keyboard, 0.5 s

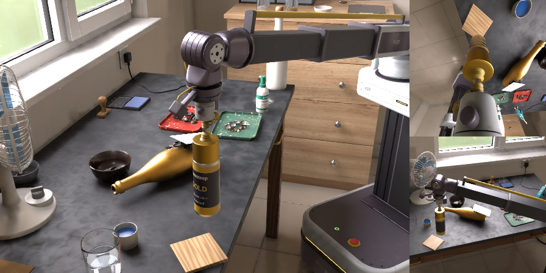R -10 452 864, 0 100 0, -95 0 32, 0. Camera 716, -1 46 89, 100 3 0

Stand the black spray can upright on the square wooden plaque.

> a19 f53 s43 q1
